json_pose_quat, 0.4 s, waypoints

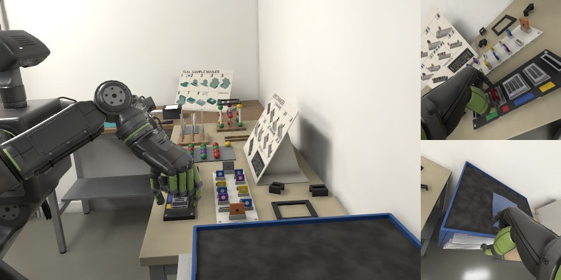R 492 -400 241, 0 1 -100, 93 -36 0, 36, tips 15 12 124, 15 81 125, 7 44 74, -10 40 66, -21 39 60. L 459 145 60, 0 0 -100, -100 1 0, 27, tips 15 -19 124, 15 -76 125, 7 -44 68, -10 -40 61, -21 -39 55. Base. Camera 557 -1056 558, 1 96 -29, 100 -3 -6
{"right": {"position": [0.492, -0.400, 0.241], "rotation": [0.002, -0.824, -0.567, -0.002], "gripper": 0.036, "thumb": [0.015, 0.012, 0.124], "index": [0.015, 0.081, 0.125], "middle": [0.007, 0.044, 0.074], "ring": [-0.010, 0.040, 0.066], "little": [-0.021, 0.039, 0.060]}, "left": {"position": [0.459, 0.145, 0.060], "rotation": [0.001, -0.704, 0.710, 0.001], "gripper": 0.027, "thumb": [0.015, -0.019, 0.124], "index": [0.015, -0.076, 0.125], "middle": [0.007, -0.044, 0.068], "ring": [-0.010, -0.040, 0.061], "little": [-0.021, -0.039, 0.055]}, "base": [0.000, 0.000, 0.000]}

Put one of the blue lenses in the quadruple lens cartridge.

{"right": {"ring": [-0.010, 0.041, 0.066]}, "left": {"position": [0.511, 0.106, 0.092], "gripper": 0.025, "index": [0.015, -0.075, 0.125], "middle": [0.007, -0.044, 0.073], "ring": [-0.010, -0.040, 0.064], "little": [-0.021, -0.039, 0.059]}, "base": [0.000, 0.000, -0.001]}
